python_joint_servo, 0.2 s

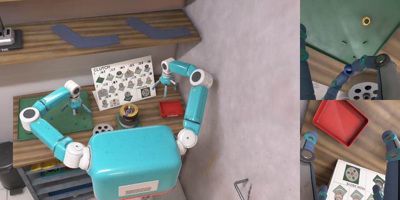R joints 122 53 -133 81 135 -64 -54, 539 -297 192, 0 1 -100, 19 98 1, 126, tips 0 -73 123, 72 0 123, 0 72 123, -72 0 123. L joints 76 62 -68 98 -89 88 40, 483 273 124, -1 0 -100, 98 -21 -1, 12, tips 0 13 112, 87 0 116, 0 -12 111, -85 0 117. Torso joints 412. Base. Camera -672 176 1555, 63 -20 -75, -21 -97 9
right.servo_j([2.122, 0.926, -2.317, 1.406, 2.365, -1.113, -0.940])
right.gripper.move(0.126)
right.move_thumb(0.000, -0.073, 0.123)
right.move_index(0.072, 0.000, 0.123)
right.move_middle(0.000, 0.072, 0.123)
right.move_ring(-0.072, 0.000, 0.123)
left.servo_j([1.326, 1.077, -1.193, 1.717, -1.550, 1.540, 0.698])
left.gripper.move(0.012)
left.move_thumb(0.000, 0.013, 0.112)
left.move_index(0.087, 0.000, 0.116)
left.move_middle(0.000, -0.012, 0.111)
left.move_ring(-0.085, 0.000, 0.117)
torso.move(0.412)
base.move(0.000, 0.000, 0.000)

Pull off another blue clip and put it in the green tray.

left.servo_j([1.252, 1.161, -1.194, 1.688, -1.565, 1.489, 0.727])
left.gripper.move(0.000)
left.move_thumb(0.000, 0.011, 0.110)
left.move_index(0.089, 0.000, 0.115)
left.move_middle(0.000, -0.009, 0.109)
left.move_ring(-0.092, 0.000, 0.113)
